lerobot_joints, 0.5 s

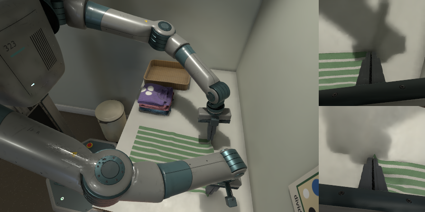R joints 72 12 -91 41 -96 74 -65, 763 -154 15, -3 3 -100, -100 -8 3, 2. L joints 75 14 -98 55 85 -65 -42, 760 82 36, 9 -11 -99, 99 8 8, 2. Torso joints 778. Base. Camera 623 -424 772, -14 66 -74, 98 19 -1
{"right_j1.pos": 71.6, "right_j2.pos": 12.2, "right_j3.pos": -91.0, "right_j4.pos": 41.4, "right_j5.pos": -96.0, "right_j6.pos": 73.9, "right_j7.pos": -64.7, "right_grip.pos": 2, "left_j1.pos": 74.9, "left_j2.pos": 13.6, "left_j3.pos": -97.5, "left_j4.pos": 55.5, "left_j5.pos": 84.9, "left_j6.pos": -64.5, "left_j7.pos": -42.4, "left_grip.pos": 1, "t1.pos": 778.4, "forward.pos": 0.0, "left.pos": 0.0, "turn_left.pos": 0.0}

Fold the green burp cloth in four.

{"right_j1.pos": 75.0, "right_j2.pos": 22.3, "right_j3.pos": -92.3, "right_j4.pos": 65.8, "right_j5.pos": -100.3, "right_j6.pos": 73.9, "right_j7.pos": -47.5, "right_grip.pos": 0, "left_j1.pos": 78.3, "left_j2.pos": 18.9, "left_j3.pos": -98.3, "left_j4.pos": 69.4, "left_j5.pos": 82.0, "left_j6.pos": -65.5, "left_j7.pos": -39.1, "left_grip.pos": 0, "t1.pos": 778.3, "forward.pos": 0.0, "left.pos": -0.1, "turn_left.pos": 0.0}
